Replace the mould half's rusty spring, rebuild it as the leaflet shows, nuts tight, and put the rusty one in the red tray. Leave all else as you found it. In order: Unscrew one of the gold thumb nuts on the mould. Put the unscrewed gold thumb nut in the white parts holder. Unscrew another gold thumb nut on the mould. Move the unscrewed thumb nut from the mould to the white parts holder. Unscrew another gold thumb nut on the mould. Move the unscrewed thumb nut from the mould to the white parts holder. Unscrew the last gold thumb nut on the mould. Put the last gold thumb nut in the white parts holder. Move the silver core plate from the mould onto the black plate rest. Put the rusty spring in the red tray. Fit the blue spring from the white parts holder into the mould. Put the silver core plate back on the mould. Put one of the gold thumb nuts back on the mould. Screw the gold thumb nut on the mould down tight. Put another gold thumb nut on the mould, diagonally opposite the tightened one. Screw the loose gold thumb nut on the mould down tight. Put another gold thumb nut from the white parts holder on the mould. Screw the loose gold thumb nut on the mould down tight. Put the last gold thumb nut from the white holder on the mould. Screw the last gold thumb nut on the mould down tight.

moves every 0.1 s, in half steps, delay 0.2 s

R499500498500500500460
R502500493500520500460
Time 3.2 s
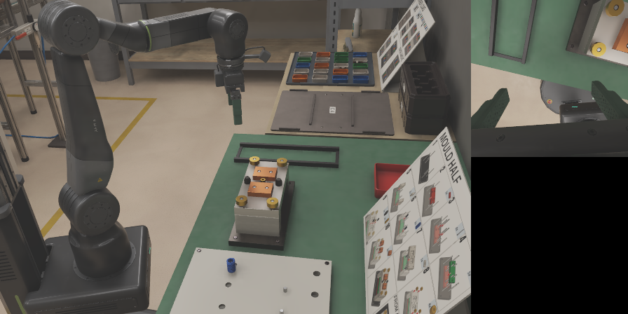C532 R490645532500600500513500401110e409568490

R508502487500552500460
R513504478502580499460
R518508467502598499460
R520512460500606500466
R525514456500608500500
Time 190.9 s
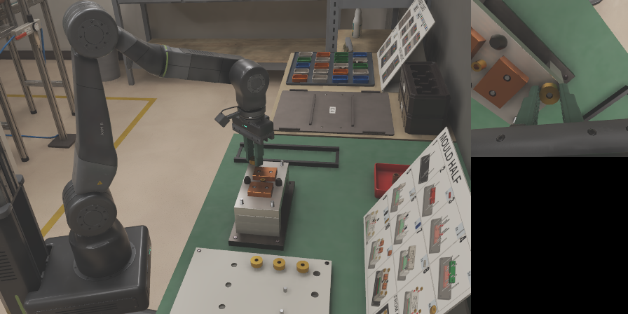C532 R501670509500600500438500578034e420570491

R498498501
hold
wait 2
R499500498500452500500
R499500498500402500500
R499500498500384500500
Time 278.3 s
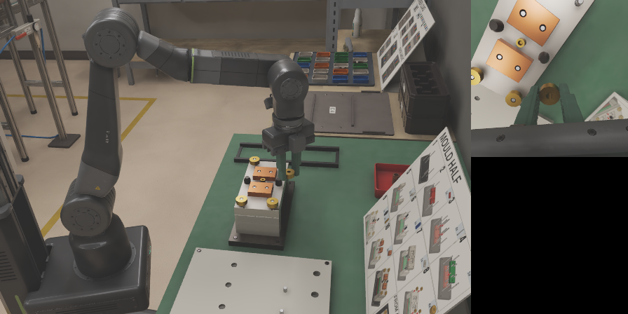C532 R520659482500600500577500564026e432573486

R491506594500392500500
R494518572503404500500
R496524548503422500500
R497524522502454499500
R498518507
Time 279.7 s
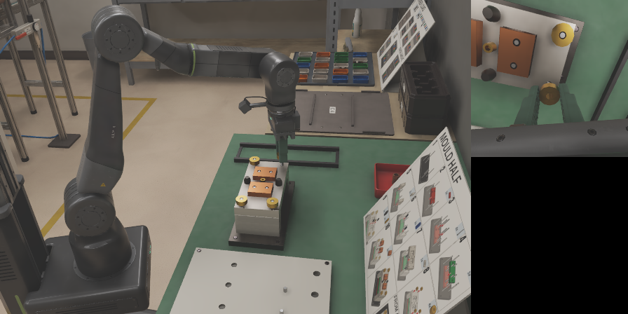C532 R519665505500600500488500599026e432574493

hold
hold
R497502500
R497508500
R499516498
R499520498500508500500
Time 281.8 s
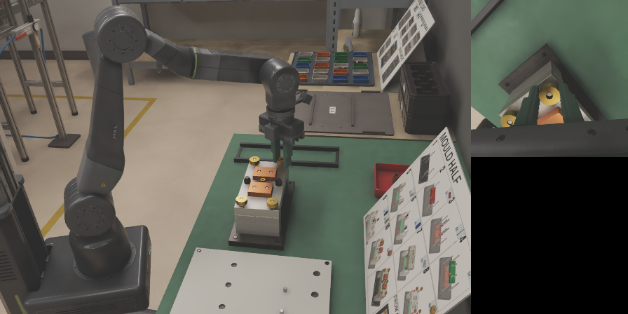C532 R519669505500600500561500421025e434574493

R499502498502620499500
R499502498500618500500
R499502498500618500500
R499502498502620499500
R499502498502620499500
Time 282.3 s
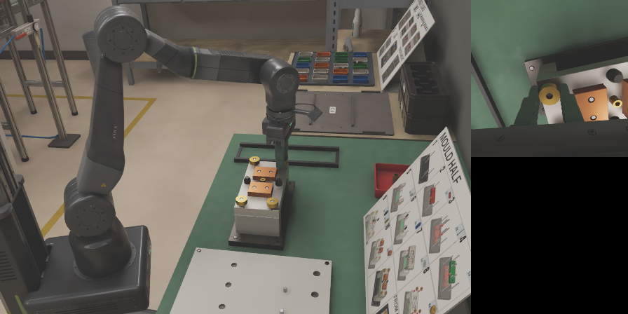C532 R519669505500600499456499410025e434574493

R499502498502620499500
R499500498502620499500
R499500498502620499500
R499500498502618499500
R499498498500618500500
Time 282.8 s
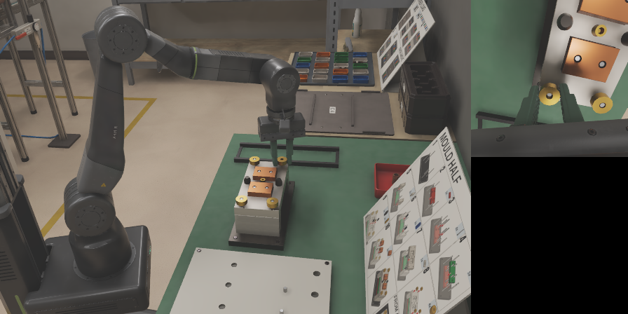C532 R519669505500600500401500512025e434574493

R499498498500610500500
R499498498500568500500
R499498498500524500500
hold
hold
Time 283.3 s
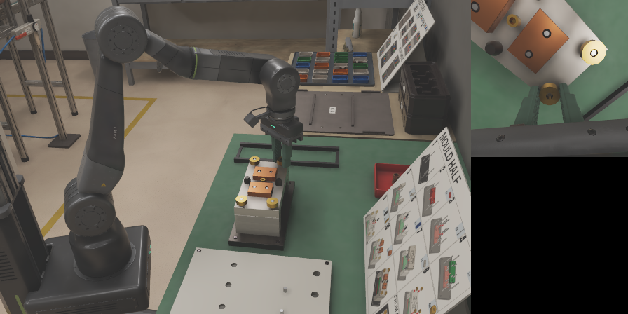C532 R518669505500600500443500582025e434574493

R499498498500500500510
R499498498500500500508
hold
hold
hold
hold
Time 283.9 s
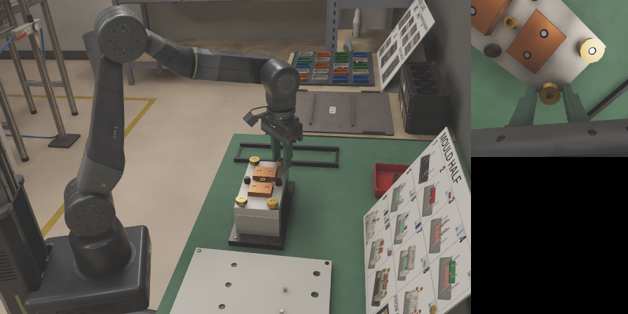C532 R519669505500600500444500583033e434574493

R497500500500492500500
R497498500500452500500
R498496501500406500500
R498496501502386499500
R499498498500382500500
R499500498499382498500
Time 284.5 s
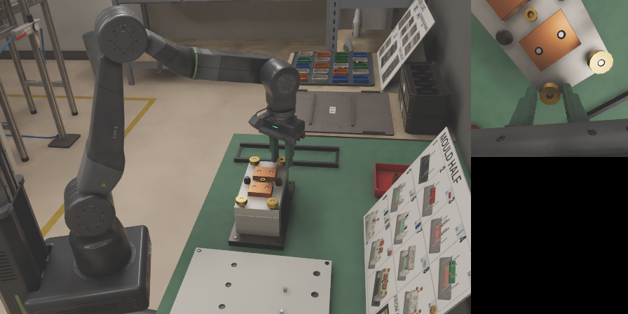C532 R519669505500600500419500558033e434574493

R497500500500382500500
R497498500500382500500
R499498498500382500500
R499498498500382500500
R497500500500384500500
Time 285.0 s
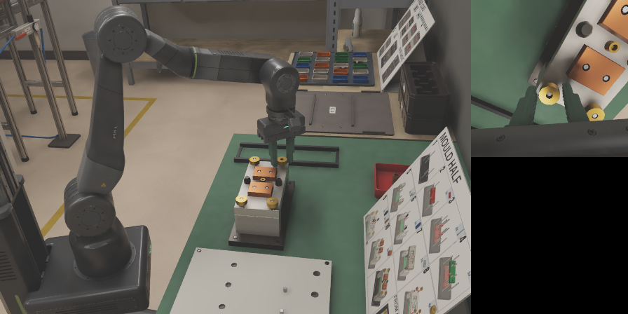C532 R519669505500600500412500453033e434574493

R497500500500384500500
R498498501500382500500
R499498498500382500500
R499498498499382498500
R497498500499382498500
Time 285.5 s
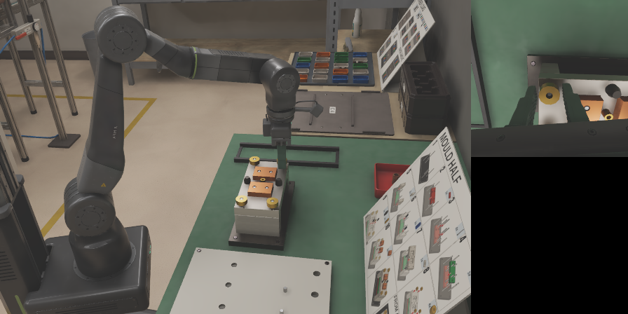C532 R519669505500600500514500401033e434574493

R497498500500382500500
R499500498500382500500
R499500498500382500500
R497498500499382498500
R498498501499382498500
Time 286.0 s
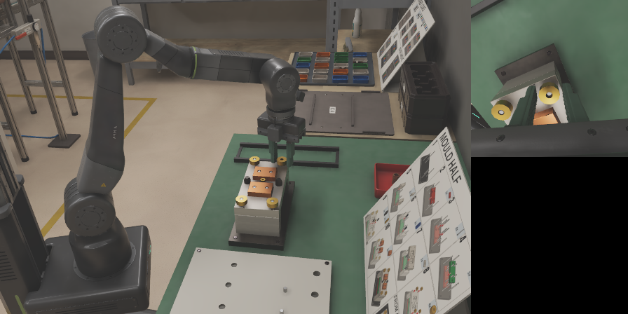C532 R519669505500600500591500459033e434574493

R498498501500382500500
R499500498500382500500
R499500498500382500500
R497498500499392498466
R497498500499432498500
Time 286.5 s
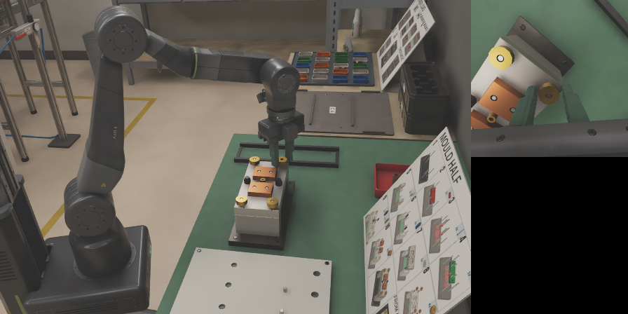C532 R519669505500600500577500564033e434574493

R497498500500476500500
hold
R499498498500508500500
R499500498500550500500
R499500498500594500500
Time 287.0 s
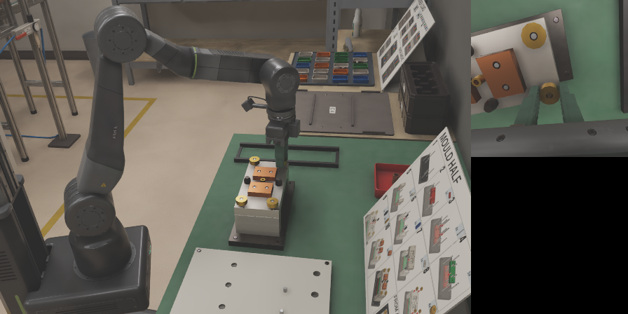C532 R518669505500600500535500594025e434574493

R499500498500614500500
R499500498500618500500
R499500498500618500500
R499500498500618500500
R499500498500618500500
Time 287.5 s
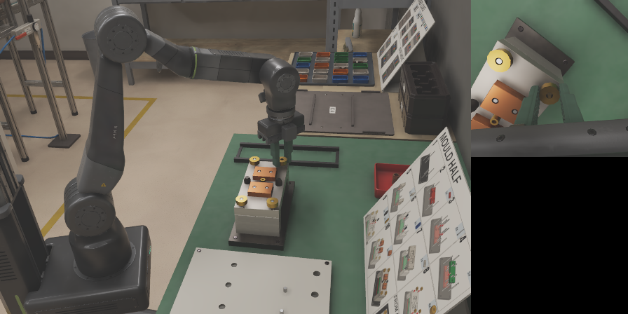C532 R518669505500600500592500540025e434574493

R499500498502618499500
R499500498502618499500
R499500498500618500500
R499500498500618500500
R499500498500618500500
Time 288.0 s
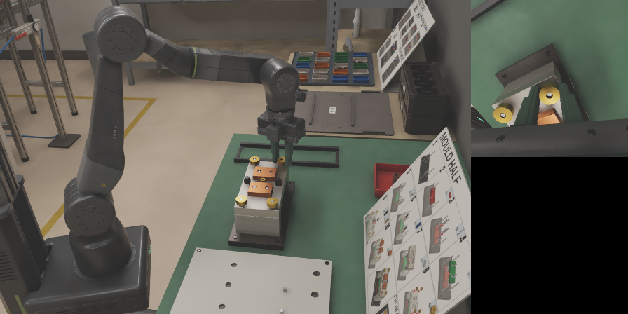C532 R519669505500600500569500427025e434574493

R499500498500618500500
R499500498502618499500
R499500498502618499500
R499500498500618500500
R499500498502618499500
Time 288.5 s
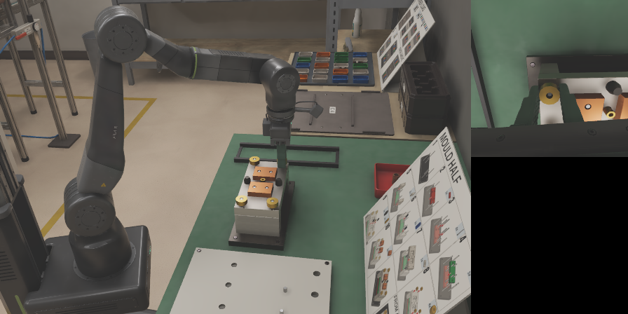C532 R519669505500600500476500403025e434574493

R499500498502618499500
R499500498500618500500
R499500498500616500500
R499500498502616499500
R499500498502618499500
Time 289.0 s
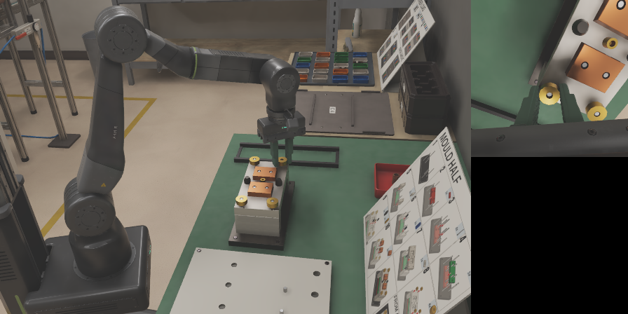C532 R519669505500600500401500490025e434574493

R499500498500618500500
R499500498500610500510
R499500498500570500509
hold
hold
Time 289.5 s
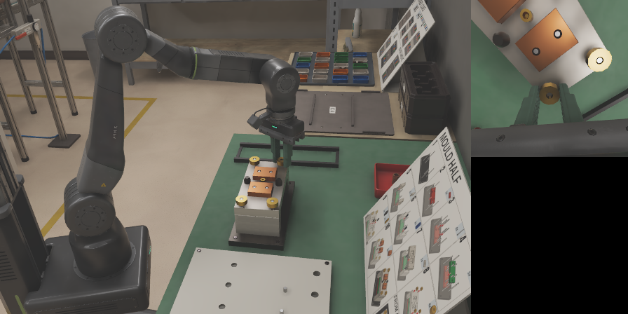C532 R518669505500600500436500577025e434574493

hold
R498498501
hold
hold
hold
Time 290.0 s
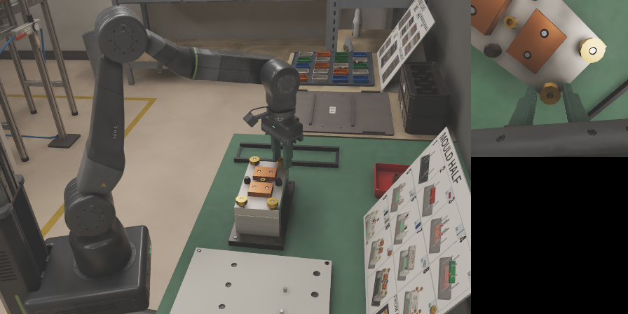C532 R519669505500600500444500583034e434575493

R497498500500452500500
R497498500500402500500
R497498500500384500500
R499498498500382500500
R499498498500382500500
R499500498500382500500
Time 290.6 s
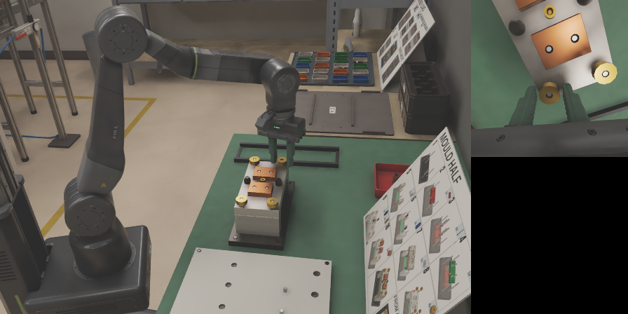C532 R519669505500600500404500528034e434574493

R497500500500382500500
R497498500500382500500
R497498500500382500500
R499498498500382500500
R499498498500382500500
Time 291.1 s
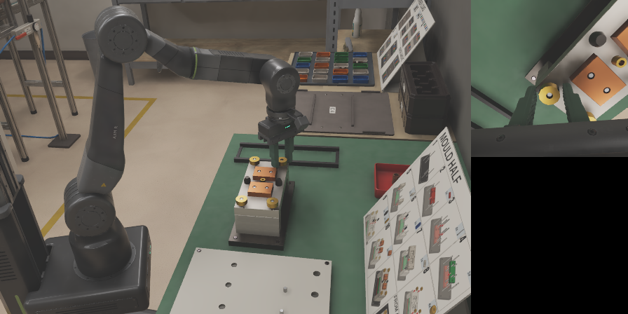C532 R518669505500600500432500426034e434574493

R499500498500382500500
R497500500500382500500
R497498500500382500500
R498498501500384500500
R500498500500384500500
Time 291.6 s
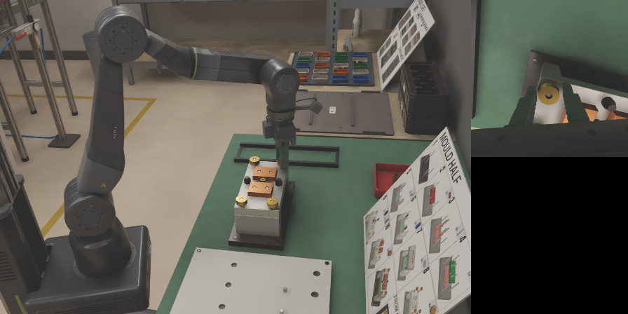C532 R519669505500600500526500403034e434574493

R499500498499382498500
R497498500499382498500
R497498500500382500500
R499498498500382500500
R499500498500382500500
